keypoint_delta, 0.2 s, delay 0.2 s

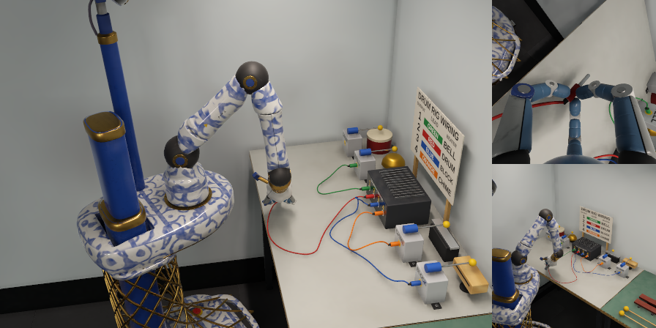R 46 1144 1599, 0 79 61, 88 -29 37, 12, tips 0 -15 132, 10 6 131, -12 9 132. Base. Camera 1188, -3 53 85, 100 6 0

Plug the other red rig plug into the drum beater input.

R499498502508499503501501498t500501499i500500500m501497499 B500500500
